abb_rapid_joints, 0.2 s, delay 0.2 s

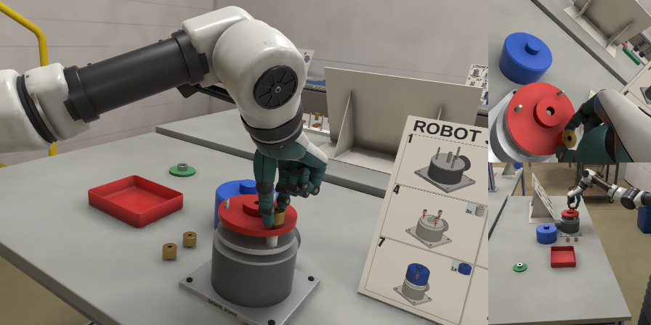R joints 53 55 50 56 -82 -37, 497 -663 152, -1 -1 -100, 100 9 -1, 10, tips 15 30 124, 15 65 125, 6 45 63, -10 43 56, -22 42 51. Torso joints 335. Base. Camera 80 -900 387, 77 54 -33, 60 -80 8
MoveAbsJ [53.0,54.8,50.5,55.9,-81.8,-36.9], vmax, fine, tool0;
g_MoveTo 9.8;
Set_thumb [14.7,30.3,124.1];
Set_index [15.0,65.2,125.0];
Set_middle [6.3,45.0,62.7];
Set_ring [-9.9,42.7,55.7];
Set_little [-21.9,42.2,50.9];
Set_torso [335.2];
Set_base [0.0,0.0,0.0];

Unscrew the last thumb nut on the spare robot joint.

MoveAbsJ [53.3,54.6,50.2,55.7,-81.9,-37.1], vmax, fine, tool0;
g_MoveTo 10.6;
Set_thumb [14.8,28.7,124.2];
Set_index [15.0,67.2,125.0];
Set_middle [6.3,45.1,62.6];
Set_ring [-10.0,43.0,55.3];
Set_little [-21.6,42.2,50.9];
Set_base [0.0,-0.1,0.0];
